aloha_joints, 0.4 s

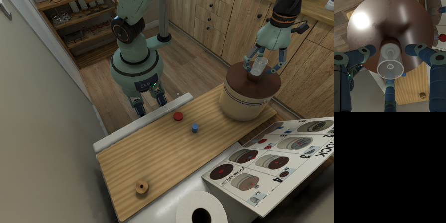R joints -34 28 71 -4 74 80, 475 311 252, 0 0 -100, 71 -71 0, 56, tips 0 -36 146, 32 18 147, -31 18 147. Torso joints 278. Base. Camera 732 -158 647, -52 20 -83, 46 88 -8
[-0.588, 0.495, 1.235, -0.073, 1.299, 1.388, 0.39, 0.000, -0.036, 0.146, 0.032, 0.018, 0.147, -0.031, 0.018, 0.147, 0.278, 0.000, 0.000, 0.000]

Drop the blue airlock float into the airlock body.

[-0.594, 0.482, 1.172, -0.073, 1.375, 1.387, 0.40, 0.000, -0.036, 0.147, 0.032, 0.018, 0.147, -0.032, 0.019, 0.147, 0.278, 0.000, 0.000, 0.000]
